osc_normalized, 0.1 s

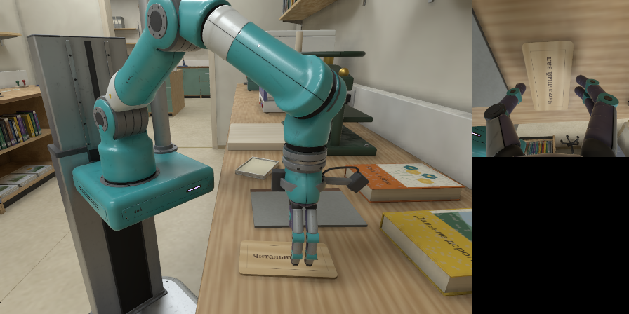R 533 64 44, 0 0 -100, 68 -73 0, 72, tips 0 -44 122, 10 43 123, -10 43 123. Camera 727 -253 317, -68 65 -35, 69 72 -1

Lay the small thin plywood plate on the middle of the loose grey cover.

[-0.001, 0.001, -0.025, 0.000, 0.000, 0.000, -0.36, 0.000, 0.000, 0.000, 0.000, 0.000, 0.000, 0.000, 0.000, 0.000]
